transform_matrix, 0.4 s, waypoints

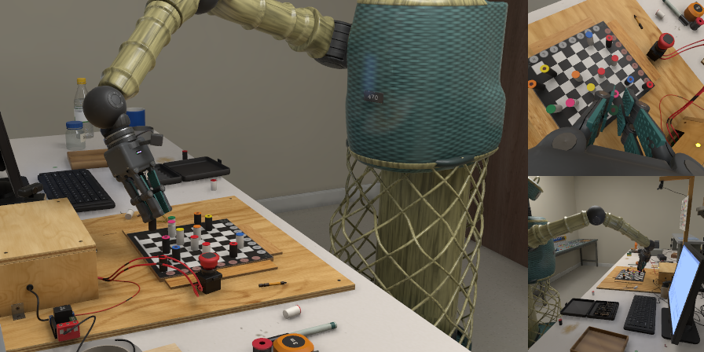R 929 -51 101, -13 48 -87, 97 26 0, 16. Camera 1755 967 562, -72 -63 -29, -66 75 1
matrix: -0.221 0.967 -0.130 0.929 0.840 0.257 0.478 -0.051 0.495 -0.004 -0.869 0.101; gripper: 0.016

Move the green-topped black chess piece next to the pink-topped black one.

matrix: -0.221 0.967 -0.130 0.929 0.842 0.256 0.475 -0.051 0.493 -0.005 -0.870 0.098; gripper: 0.011
